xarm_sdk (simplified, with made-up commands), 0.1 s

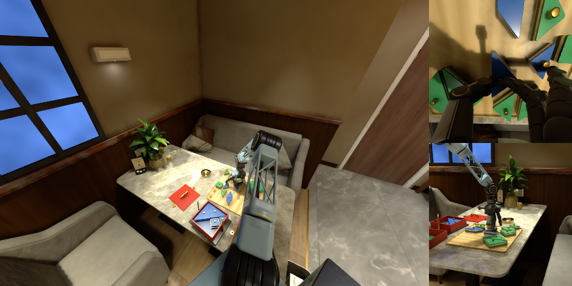R 596 -545 67, 0 0 -100, 92 39 0, 9, tips 0 -18 176, 30 102 174, 0 14 177, -30 100 174. Base. Camera 12 150 1080, 67 -50 -55, -60 -80 0
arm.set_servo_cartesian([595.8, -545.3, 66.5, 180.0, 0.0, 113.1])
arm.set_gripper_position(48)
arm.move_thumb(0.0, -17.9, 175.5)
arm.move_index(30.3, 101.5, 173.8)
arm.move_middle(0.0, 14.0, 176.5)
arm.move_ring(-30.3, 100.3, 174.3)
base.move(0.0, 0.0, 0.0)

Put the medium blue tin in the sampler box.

arm.set_servo_cartesian([595.1, -544.9, 87.3, 179.9, 0.0, 113.1])
arm.set_gripper_position(0)
arm.move_thumb(0.0, -11.9, 173.5)
arm.move_index(30.3, 99.5, 174.8)
arm.move_middle(0.0, 7.0, 174.5)
arm.move_ring(-30.3, 98.3, 175.3)
